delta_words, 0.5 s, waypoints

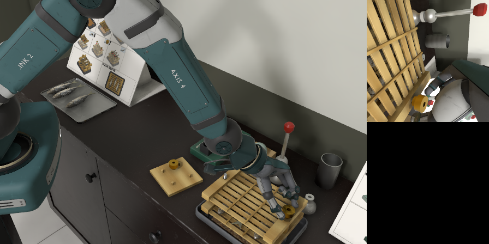R 233 630 533, 38 75 -55, 72 13 68, 24, tips 15 20 124, 15 74 125, 6 43 74. Base. Camera 1597, 0 60 80, 100 -1 0

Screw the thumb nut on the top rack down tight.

R left 1 down 1 tipnear 4 ccw 3 tipright 3 close 4t500505500i500496500m499500500 B500500500
